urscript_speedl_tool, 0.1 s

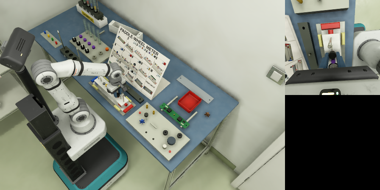R -150 1301 891, 0 100 0, -72 0 -69, 24. Base. Camera 1356, 0 83 56, 100 0 0

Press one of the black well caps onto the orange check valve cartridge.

speedl(in_tool([0.004, 0.003, 0.024, 0.00, 0.00, 0.00]), a=5)
rq_move(219)
set_base([0.000, 0.000, 0.00])
